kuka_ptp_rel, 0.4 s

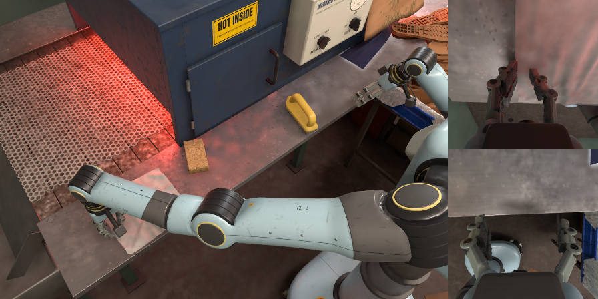R joints 2 21 129 18 -98 13, 433 -302 63, 46 -1 -89, 0 -100 1, 104. L joints 58 35 27 19 -87 -30, 548 606 16, 0 0 -100, 1 -100 0, 21. Torso joints 390. Camera 38 615 934, 47 -36 -81, -61 -79 0

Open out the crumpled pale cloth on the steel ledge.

R: PTP_REL {A1 0.10, A2 -0.25, A3 -0.04, A4 -0.22, A5 -0.14, A6 -0.19}
L: PTP_REL {A1 4.78, A2 -0.52, A3 -9.87, A4 -2.45, A5 5.35, A6 -2.60}
L: GRIP(24.3)
